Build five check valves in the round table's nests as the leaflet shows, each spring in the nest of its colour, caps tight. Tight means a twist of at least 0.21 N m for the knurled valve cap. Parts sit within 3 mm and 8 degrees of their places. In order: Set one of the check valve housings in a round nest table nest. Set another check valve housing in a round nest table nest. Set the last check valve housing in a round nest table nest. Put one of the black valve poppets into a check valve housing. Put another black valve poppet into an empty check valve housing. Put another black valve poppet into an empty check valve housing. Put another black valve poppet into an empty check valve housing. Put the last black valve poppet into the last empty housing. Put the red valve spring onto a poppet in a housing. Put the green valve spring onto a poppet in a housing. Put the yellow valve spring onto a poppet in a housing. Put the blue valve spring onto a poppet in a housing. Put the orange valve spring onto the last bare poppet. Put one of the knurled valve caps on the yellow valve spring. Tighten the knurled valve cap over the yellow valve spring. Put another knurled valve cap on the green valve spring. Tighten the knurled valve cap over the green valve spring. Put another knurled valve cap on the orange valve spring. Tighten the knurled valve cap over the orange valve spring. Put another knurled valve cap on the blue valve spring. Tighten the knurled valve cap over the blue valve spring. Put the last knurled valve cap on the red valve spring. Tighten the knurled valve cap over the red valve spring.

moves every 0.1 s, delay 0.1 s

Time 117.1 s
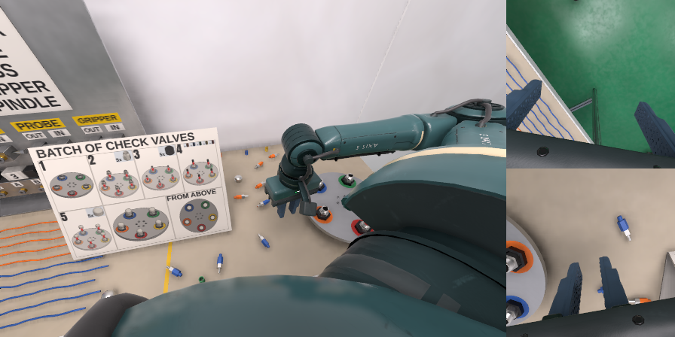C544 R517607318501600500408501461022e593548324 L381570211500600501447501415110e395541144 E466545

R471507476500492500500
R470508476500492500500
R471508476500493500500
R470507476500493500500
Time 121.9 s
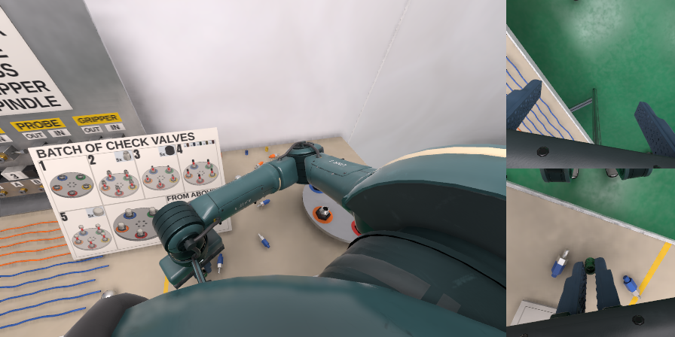C544 R469621289501600501429501429012e528577333 L381570211500600501447501415110e395541144 E466545

R532489525500507500500
R533490526500507500500
R534490526500507499500
R534490526500507499500
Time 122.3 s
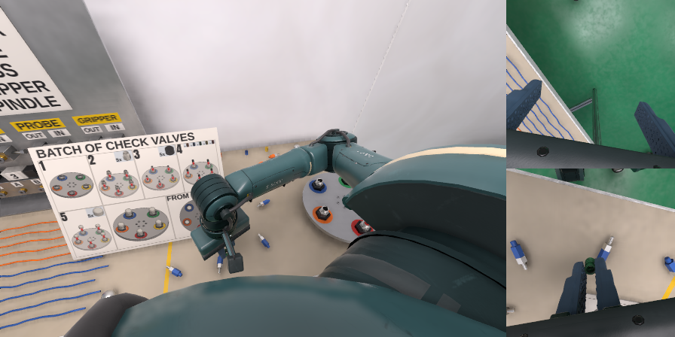C544 R481617298501600501423501436012e545571337 L381570211500600501447501415110e395541144 E466545

R534490525500507500500
R534490526500507500500
R534490526500507499500
R534490526500508499500
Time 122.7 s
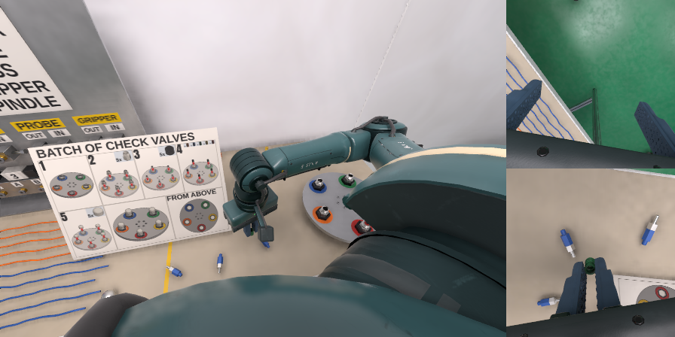C544 R495613310501600500417501445012e566563336 L381570211500600501447501415110e395541144 E466545

R535491526500508500500
R536494526500508500500
R536496525500508500500
R536497525500509499500
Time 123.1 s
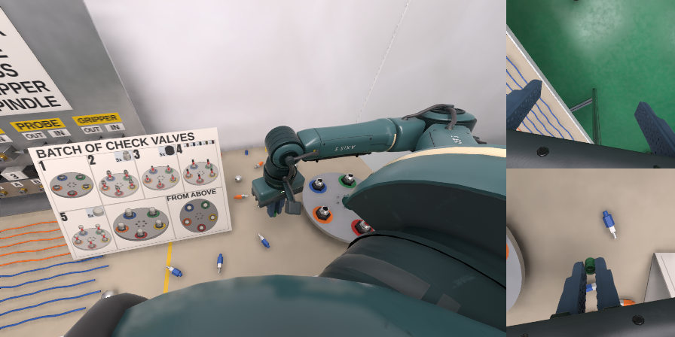C544 R511609321501600500411501455012e586553329 L381570211500600501447501415110e395541144 E466545

R536498525500509499500
R536498524501509500500
R536498524501509500500
R537498524500508500500
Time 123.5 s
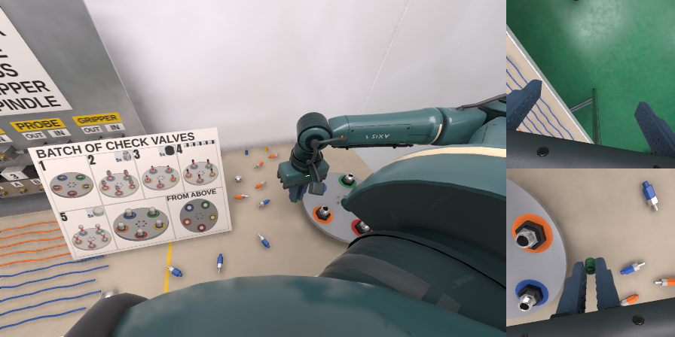C544 R528608333501600500405501469012e600543318 L381570211500600501447501415110e395541144 E466545

R538499524500508500500
R538499522500508499500
R538500521500508499500
R539500521500508500500
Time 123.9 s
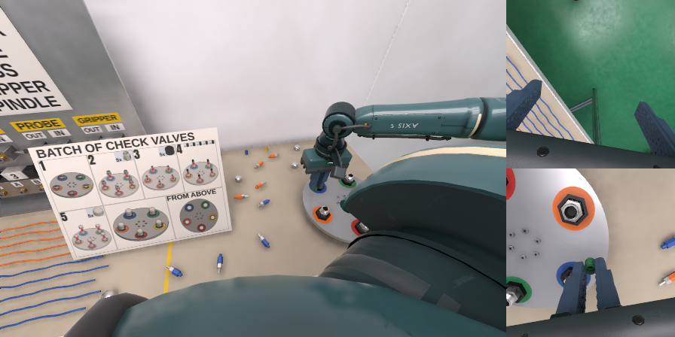C544 R543607342502600500402501480012e607534308 L381570211500600501447501415110e395541144 E466545

R539500520500508500500
R539500519500508500500e507493485
R539500519500507500500
R539500520501507500500
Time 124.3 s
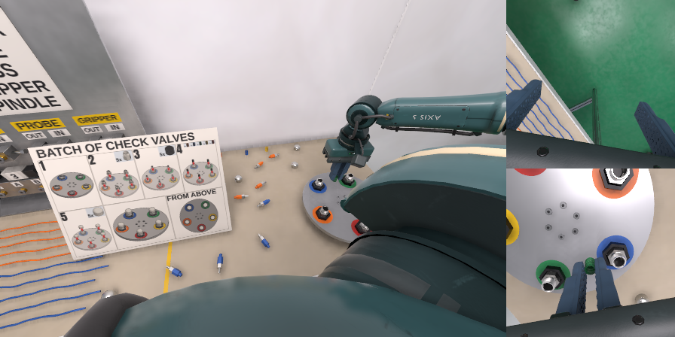C544 R562607352501600499400501493012e611529301 L381570211500600501447501415110e395541144 E466545

R537501519500507499500
R528503515500506499500
R518506510500504500500
R508506505
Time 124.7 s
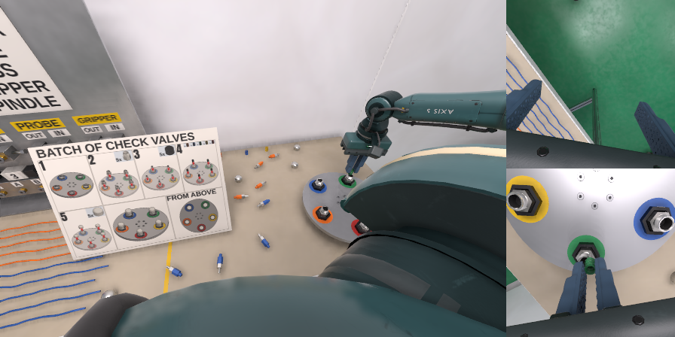C544 R576608359501600499400501502012e611528298 L381570211500600501447501415110e395541144 E466545

R502505502
R500503500
hold
hold
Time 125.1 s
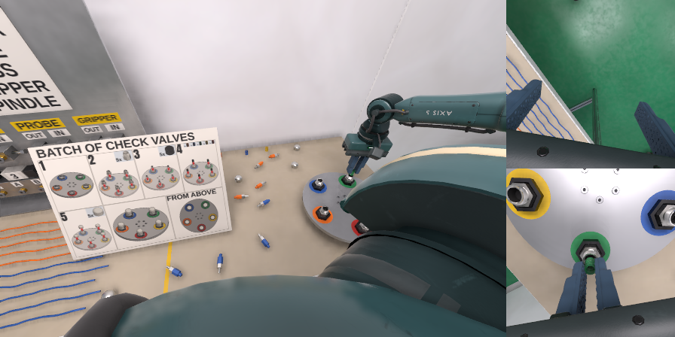C544 R577610360501600499400501503012e611528299 L381570211500600501447501415110e395541144 E466545

hold
R499500500
hold
R499501499
R500502499
R500502499
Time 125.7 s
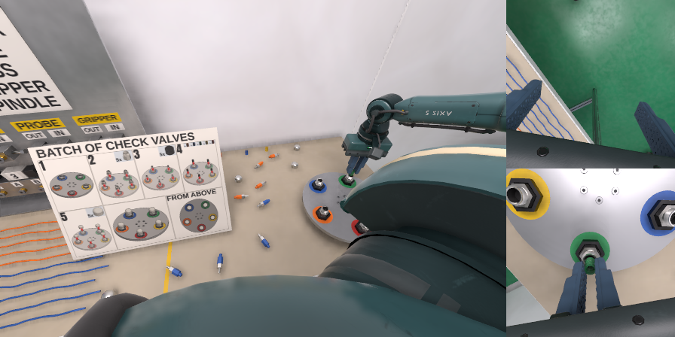C544 R577610360501600499400501503012e611528299 L381570211500600501447501415110e395541144 E466545

R500502500
R500502500
R500502500
R500503500
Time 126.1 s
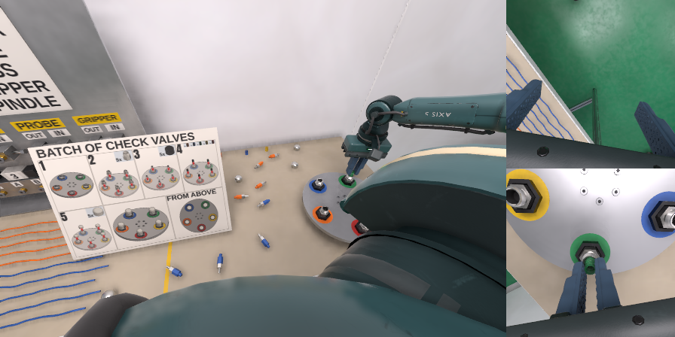C544 R577611360501600499400501503012e611528299 L381570211500600501447501415110e395541144 E466545

R500503499
R500503499
R500502500
R500502500
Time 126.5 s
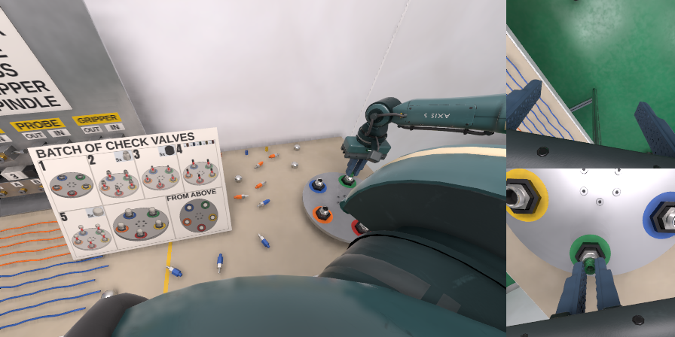C544 R577612359501600500400501503012e611528299 L381570211500600501447501415110e395541144 E466545

hold
R499501500
hold
R500500500
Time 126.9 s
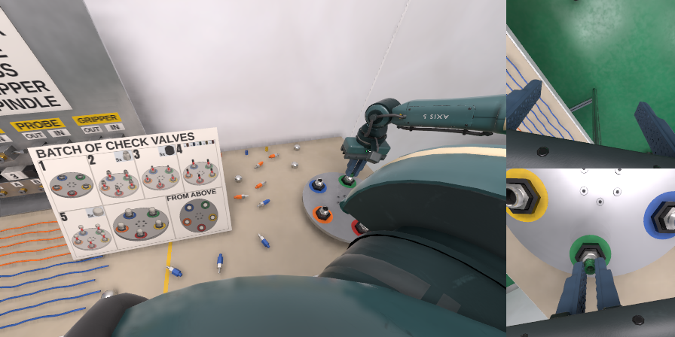C544 R577613359501600500400501503012e611528300 L381570211500600501447501415110e395541144 E466545

hold
hold
hold
R500500500500500500510
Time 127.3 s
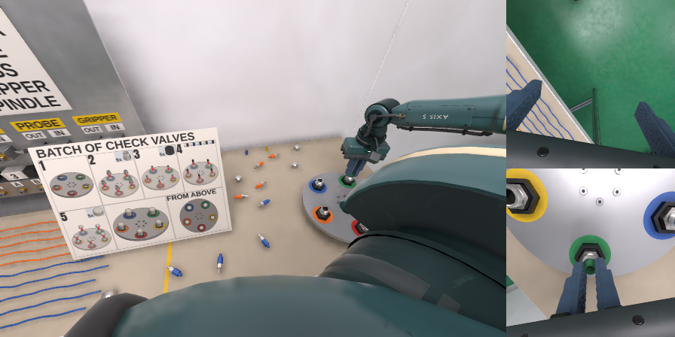C544 R577613359501600499400501503012e611528300 L381570211500600501447501415110e395541144 E466545

hold
hold
hold
hold
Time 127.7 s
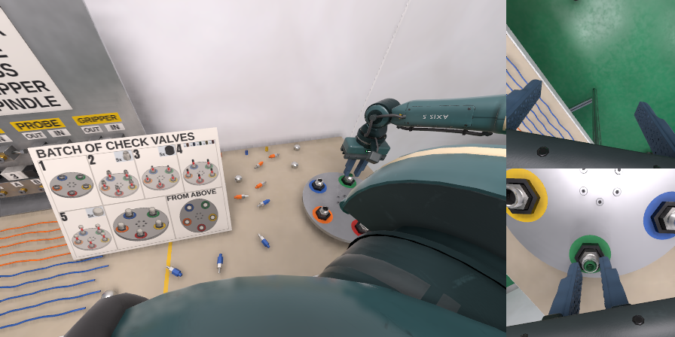C544 R577613359501600499400501503022e611528300 L381570211500600501447501415110e395541144 E466545

hold
R500496500
R499492501
R495489504501500500500
R489489509503498500500
R479493517505496500500
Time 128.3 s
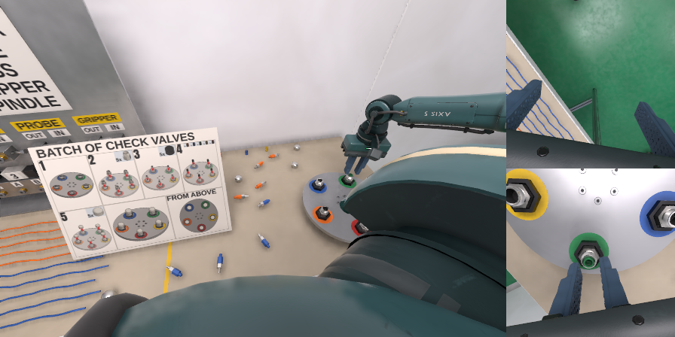C544 R576610360501600500400501503022e611528299 L381570211500600501447501415110e395541144 E466545

R471497524507495500500
R466500527508495500500
R465500527508495500500
R465500527508495500500
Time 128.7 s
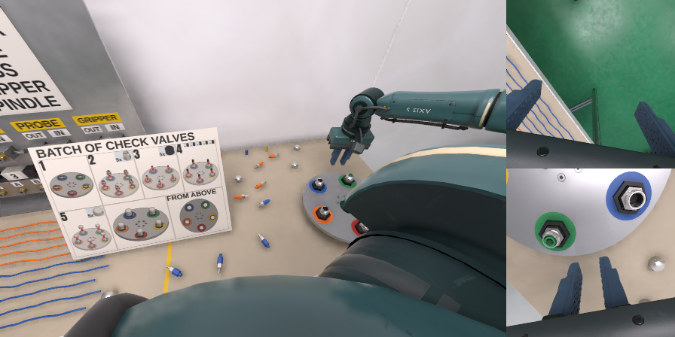C544 R565608369501600510400501496022e608533306 L381570211500600501447501415110e395541144 E466545

R467501527508495500500
R466503527508495500500
R467506526507496501500
R467508525506497501500
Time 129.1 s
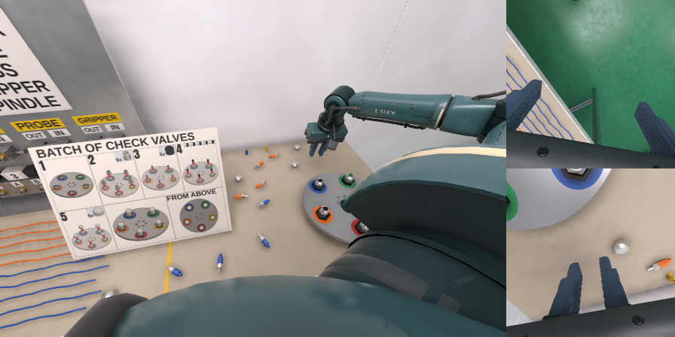C544 R550609381500598521401502489022e601541316 L381570211500600501447501415110e395541144 E466545

R466509525506497501500
R467509524506497501500e477513519
R467510524506496501500
R466510525507496501500
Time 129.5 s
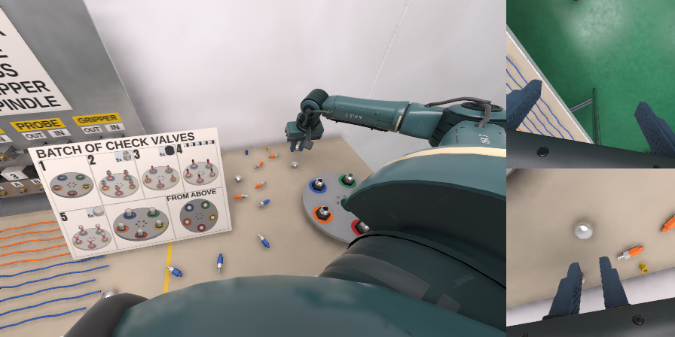C544 R537612390498596528401502485022e592549325 L381570211500600501447501415110e395541144 E466545

R467510524506497501500
R466509525506497501500
R468509524506497501500
R475509519505497501500
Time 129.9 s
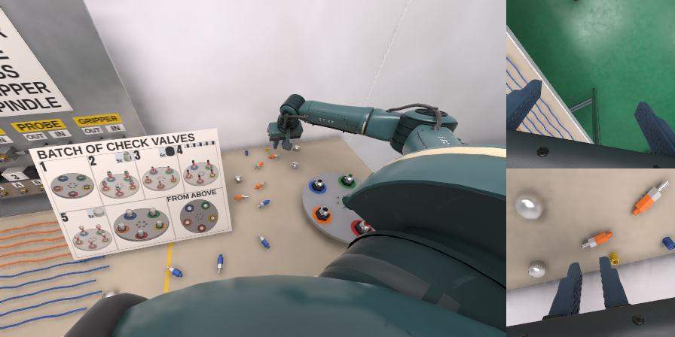C544 R529618400495593537402502481022e587557329 L387572210500600501446501416110e401542143 E466545

R485510513503498500500
R492511509
R496512507
R498511505
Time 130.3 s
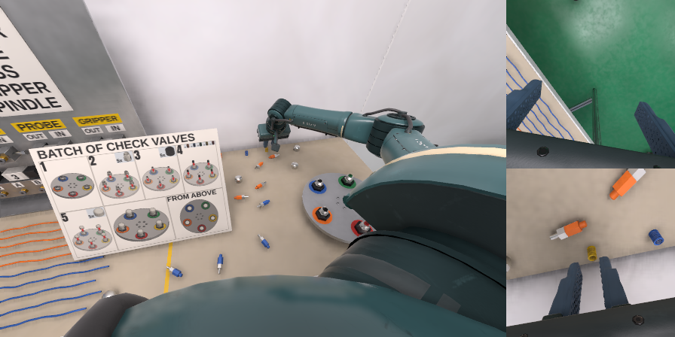C544 R521623407493591541403503478022e578561333 L387571210500600501446501416110e401542143 E466545

R499508503
hold
hold
hold
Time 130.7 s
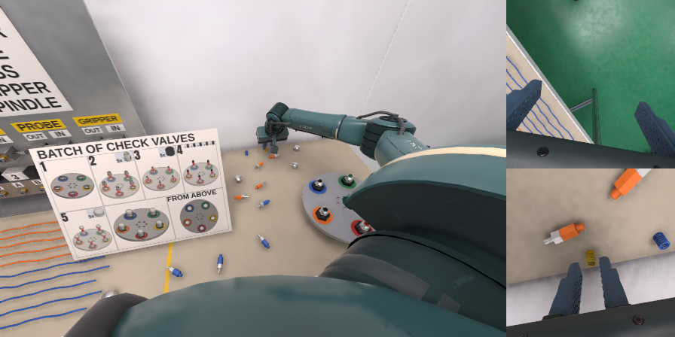C544 R520626408493591541403503478022e576562333 L387571210500600501446501416110e401542143 E466545

R500500501
R500501501
R499502502
R499504503
R499505503
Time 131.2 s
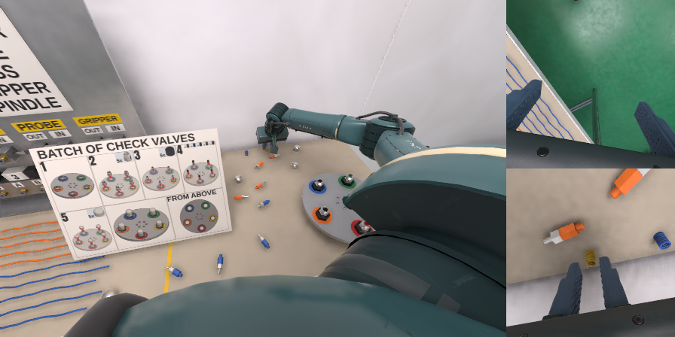C544 R520626409493591541403503478022e576562333 L387571210500600501446501416110e401542143 E466545

R500504503
R500504503
R499504503
R499505502
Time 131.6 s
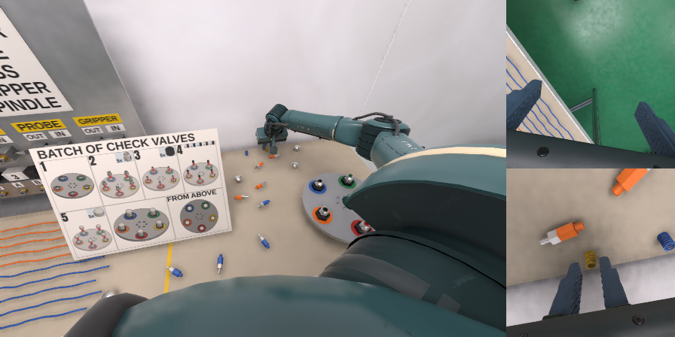C544 R520628410493591541403503478022e574563334 L387571210500600501446501416110e401542143 E466545

R500505502
R500504502
R500503501
hold
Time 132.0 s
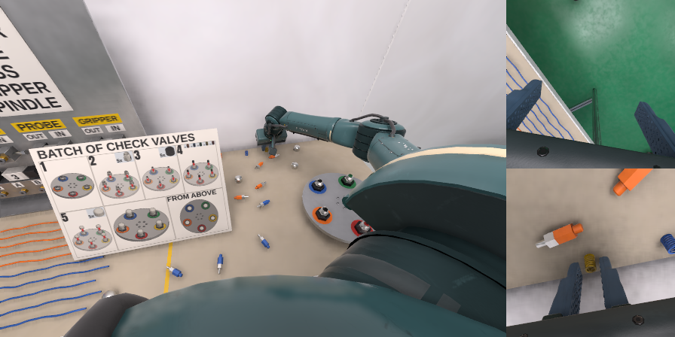C544 R520630411493591541403503478022e572564334 L387571210500600501446501416110e401542143 E466545

hold
R499500501
hold
hold
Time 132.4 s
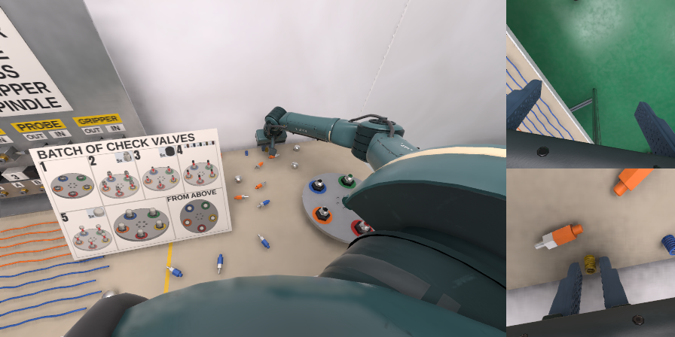C544 R520631412493591541403503478022e572564334 L387571210500600501446501416110e401542143 E466545

R500500500500500500488
hold
hold
hold
R500500500500500500497
